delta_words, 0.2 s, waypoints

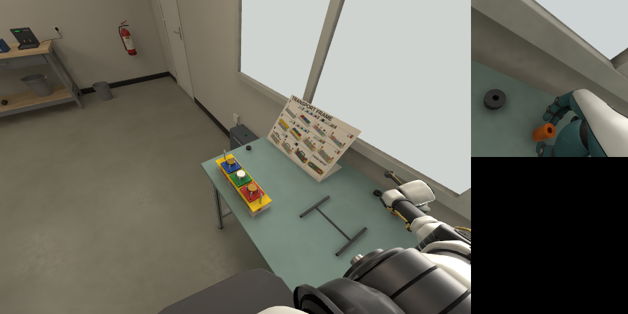R 697 703 378, 0 100 0, 96 0 28, 32, tips 15 23 124, 23 71 126, 6 70 125, -10 40 66, -21 39 59. Base. Head -22 45. Camera 1558, 0 71 71, 100 0 0

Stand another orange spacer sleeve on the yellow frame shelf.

R close 10t500508500i500494500m500495500l500500500
